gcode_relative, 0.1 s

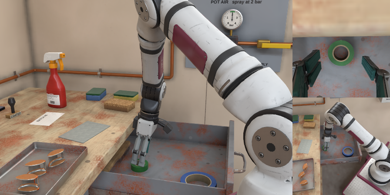R 268 -549 51, 12 -11 -99, -72 -69 -1, 85. Camera 729 300 571, -47 -83 -30, -87 49 -1

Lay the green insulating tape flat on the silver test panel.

G91 G1 X0.1 Y-0.3 Z-2.1 A-0.1 B0.1 C0.0 S85.1
